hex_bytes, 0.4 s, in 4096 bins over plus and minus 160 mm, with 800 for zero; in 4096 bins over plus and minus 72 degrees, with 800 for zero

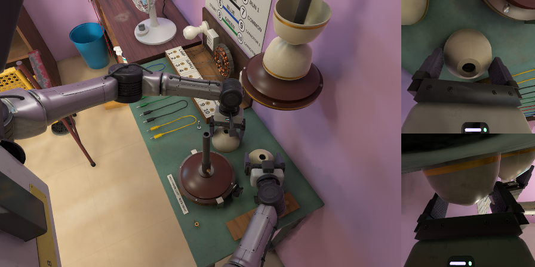R 192 806 446, 2 30 95, -100 0 2, 94. L 79 816 558, -4 97 -23, -99 0 15, 94. Base. Camera 866, -1 83 56, 100 2 0

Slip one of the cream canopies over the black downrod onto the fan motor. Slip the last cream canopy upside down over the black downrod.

80080080080080080029A7FF801804800800800253800800800
